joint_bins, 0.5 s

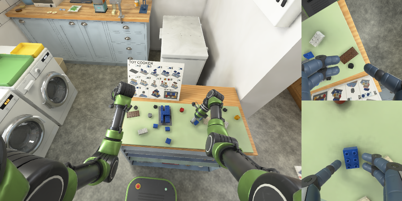R joints 12 28 53 25 -112 41, 564 -276 48, 0 0 -100, 65 -76 0, 43, tips 0 -31 146, 12 29 146, -12 29 147. L joints -7 9 103 -36 -94 -120, 542 226 186, 0 0 -100, 49 87 0, 44, tips 0 31 129, 12 -30 130, -12 -30 131. Torso joints 818. Base. Camera 106 6 932, 56 5 -83, 9 -100 0

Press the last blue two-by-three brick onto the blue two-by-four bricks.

127 130 117 126 137 123 86 128 128 128 128 128 128 128 128 128 128 128 128 128 128 128 89 128 128 128 128 128 128 128 128 128 128 128 128 128
